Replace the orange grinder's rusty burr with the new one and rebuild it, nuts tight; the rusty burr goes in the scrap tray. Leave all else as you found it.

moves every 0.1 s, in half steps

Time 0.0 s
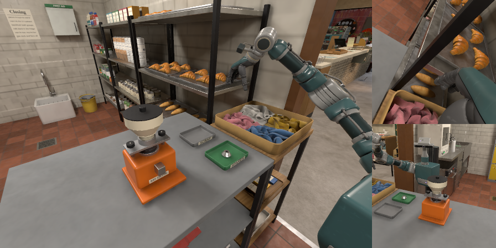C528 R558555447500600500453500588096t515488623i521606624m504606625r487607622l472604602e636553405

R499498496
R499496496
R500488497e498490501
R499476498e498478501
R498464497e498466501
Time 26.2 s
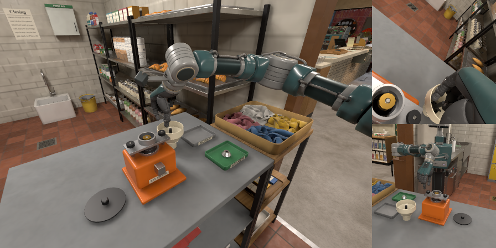C528 R478565375500600501439500579025t515518625i515573626m506543574r490540567l479539560e571527387

R501506477t501502499i501492499r500500499l500500499
Rt500500499i500498500
Rt500501500i500498500
Rt501509499i501493498m500500499r500500499l500500499
Rt500501501i500501500m500500501r500500501l501500500
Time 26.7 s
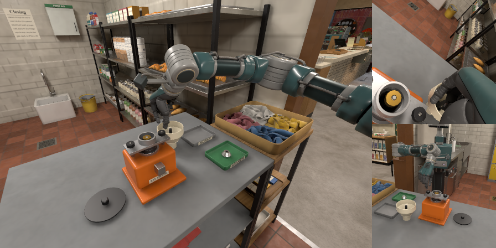C528 R478566374500600500439500579015t516525624i516566625m506543573r490540565l478539559e570527387

R500506497t500501500m500500501r500500501
R500514497l500500501e501502501
R500524497
R500530497
R500534497
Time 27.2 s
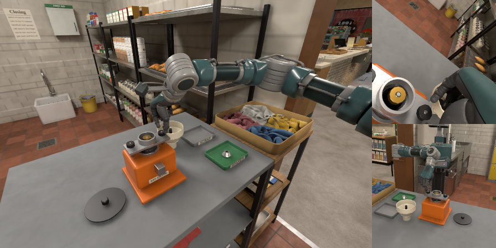C528 R478571374500600500439500579018t515524624i515570626m506543575r490540566l478539560e570529387

R500528497
R484518498
R460506502500498500500
R467502506
R503500514
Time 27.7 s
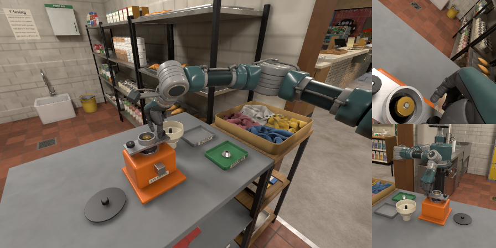C528 R473575374501600500438501579022t516520625i515570626m506543575r490540566l478539560e567532385

R532498525t500504500
R539498532501500501500t497505500e536498524
R544500514t492507499e538496522
R550500474t491512499e529494516
R529500450
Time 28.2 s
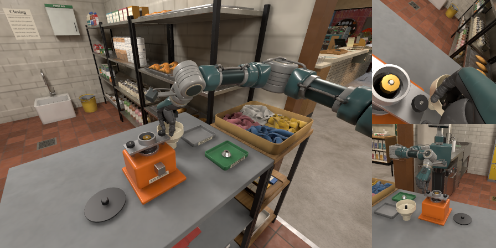C528 R484575375500600500438500579017t513525624i515570626m506543575r490540566l478539560e575531390

R493498455t501500500
R468498464
R464498462t502497500
R459498484i502493499
R454498524i501490499
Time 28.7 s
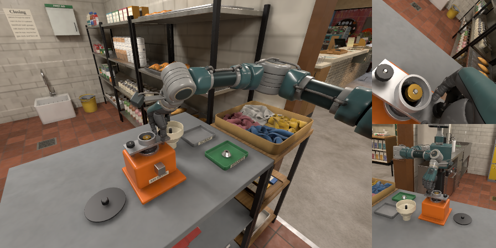C528 R475575369500600501438500578019t515524624i515571625m506543575r490540566l478539560e567531385

R473498547i500496499
R510500537i500499500
R535500528i500501500
R539500532e536498524
R544500514t491505499e533498521
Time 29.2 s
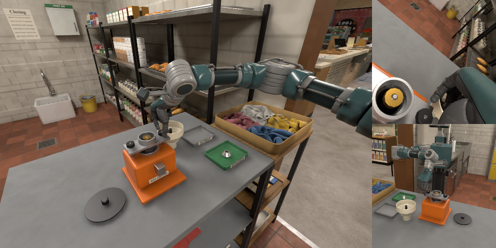C528 R478574378500600500438500578026t519516625i515570625m506543575r490540566l478539560e571532388

R549500476t491510498e529496516
R529500450t497506499
R493498455t501501500
R468498464t502499501
R461500462
